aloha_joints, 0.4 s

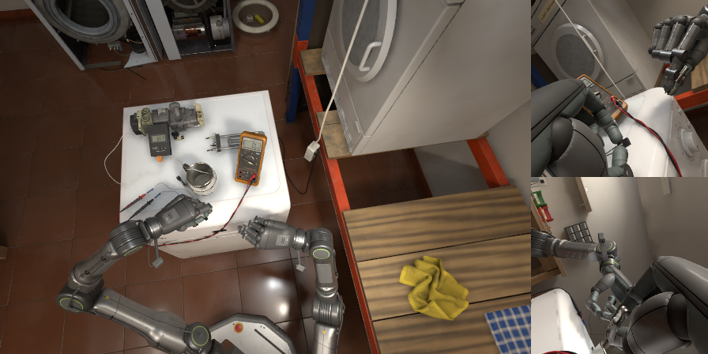R joints 100 -6 62 101 -68 -59, 494 318 55, -7 89 -45, -60 32 73, 0, tips 19 46 147, 19 67 149, 8 54 75, -12 51 67, -26 49 60. L joints 46 122 102 126 -60 11, 455 447 45, 46 -19 -87, -83 25 -49, 0, tips 21 -43 128, 22 -66 129, 8 -52 78, -12 -50 70, -25 -49 64. Torso joints 81. Camera 372 153 965, 31 22 -93, 59 -81 1
[0.807, 2.123, 1.777, 2.198, -1.042, 0.193, 0.00, 0.021, -0.043, 0.128, 0.022, -0.066, 0.129, 0.008, -0.052, 0.078, -0.012, -0.050, 0.070, -0.025, -0.049, 0.064, 1.742, -0.113, 1.085, 1.766, -1.189, -1.031, 0.00, 0.019, 0.046, 0.147, 0.019, 0.067, 0.149, 0.008, 0.054, 0.075, -0.012, 0.051, 0.067, -0.026, 0.049, 0.060, 0.081]

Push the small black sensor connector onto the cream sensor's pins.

[0.763, 2.121, 1.924, 2.025, -0.835, 0.514, 0.00, 0.021, -0.046, 0.127, 0.022, -0.064, 0.129, 0.008, -0.052, 0.081, -0.012, -0.050, 0.071, -0.025, -0.048, 0.065, 1.744, -0.113, 1.102, 1.721, -1.194, -1.005, 0.00, 0.025, 0.083, 0.129, 0.027, 0.030, 0.128, 0.008, 0.053, 0.075, -0.012, 0.052, 0.066, -0.026, 0.049, 0.060, 0.081]
